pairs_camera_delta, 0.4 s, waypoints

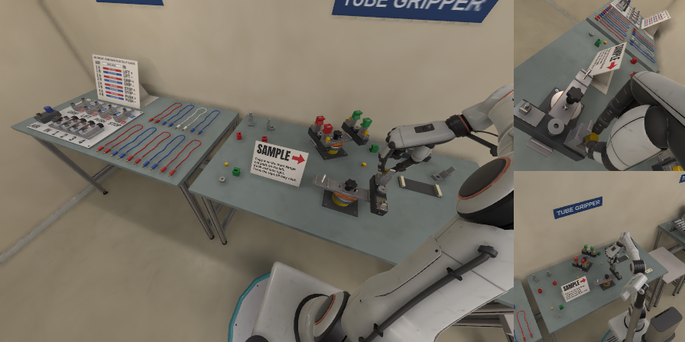R 473 -9 622, 0 66 75, -93 -28 25, 4, tips 21 47 176, 23 80 178, 9 65 89, -14 60 80, -31 59 73. Base. Camera 643, 0 -65 -76

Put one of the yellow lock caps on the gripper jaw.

position x=+0 y=+7 z=+5 rotation rx=+0.1 ry=+0.0 rz=+0.0 grip=-4 thumb thumb_x=+2 thumb_y=+15 thumb_z=-4 index index_x=+2 index_y=-15 index_z=-5 middle middle_x=+0 middle_y=+0 middle_z=+0 ring ring_x=+0 ring_y=+0 ring_z=+0 little little_x=+1 little_y=-1 little_z=+1 | base forward=+0 left=+0 turn_left=+0.0
